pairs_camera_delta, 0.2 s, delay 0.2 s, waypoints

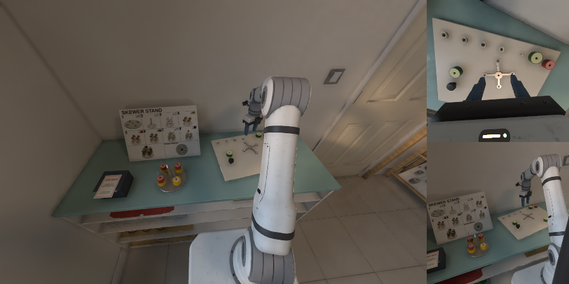R 222 -65 857, 0 73 69, 84 -37 40, 56. Base. Camera 671, 0 -73 -69

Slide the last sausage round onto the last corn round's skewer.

position x=+92 y=-33 z=+46 rotation rx=+0.2 ry=-0.1 rz=-0.4 | base forward=+0 left=+0 turn_left=+0.0
